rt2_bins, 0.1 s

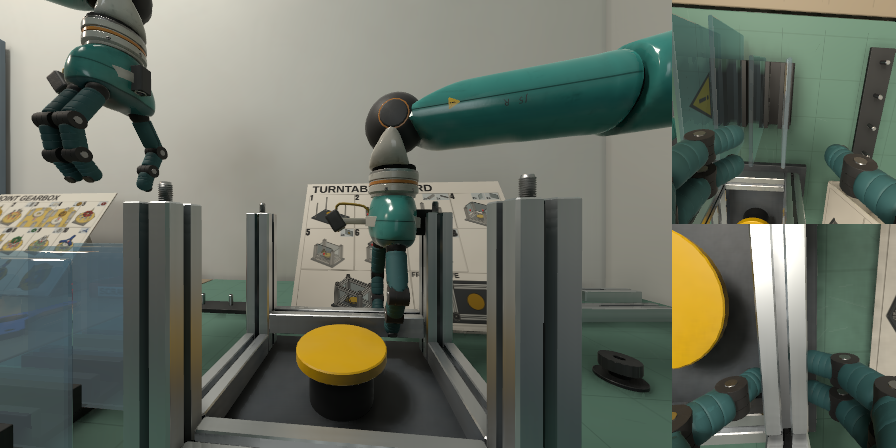R 475 -31 59, 1 3 -100, 100 1 1, 23, tips 0 -20 145, 12 20 146, -12 20 147. L 448 314 236, 0 0 -100, 100 1 0, 56, tips 0 37 145, 12 -35 146, -12 -36 147. Base. Head 6 0. Camera 191 9 173, 100 10 0, 10 -100 0

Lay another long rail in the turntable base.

0 128 128 126 128 128 128 238 128 128 128 128 128 128 128 128 128 128 128 128 128 128 128 142 128 128 128 128 128 128 128 128 128 128 128 128 128 128
